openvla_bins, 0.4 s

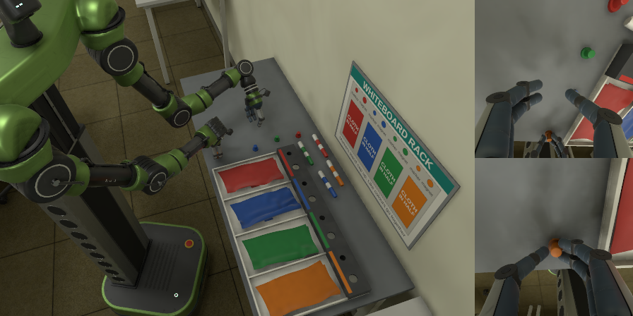R -95 -24 1565, 6 62 78, 32 73 -60, 13, tips 0 -16 146, 12 15 147, -12 13 147. L 83 -166 1586, 11 74 67, 50 54 -68, 35, tips 0 26 146, 12 -26 146, -12 -25 147. Base. Camera 1227, -6 -62 -78

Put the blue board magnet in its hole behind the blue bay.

128 128 128 128 128 128 0 128 130 128 128 125 128 128 124 128 128 128 128 128 128 128 71 128 128 128 128 128 128 128 128 128 128 128 128
